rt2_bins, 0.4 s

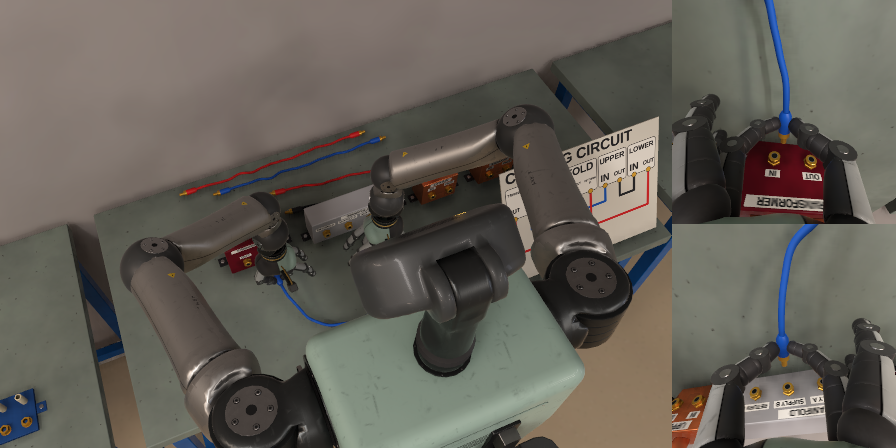R 538 -150 60, 9 -1 -100, 14 99 0, 7, tips 0 -14 144, 23 82 144, 0 10 146, -23 82 144. L 556 110 56, 9 1 -100, -8 100 0, 7, tips 0 14 144, 23 -78 145, 0 -11 146, -23 -77 145. Base. Camera -165 195 1372, 52 -17 -84, -37 -93 -4

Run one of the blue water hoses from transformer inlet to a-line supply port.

0 139 130 126 128 129 142 255 128 128 128 128 128 128 128 128 128 128 128 128 142 124 126 128 129 114 255 128 128 128 128 128 128 128 128 128 128 128 128 128 128 128
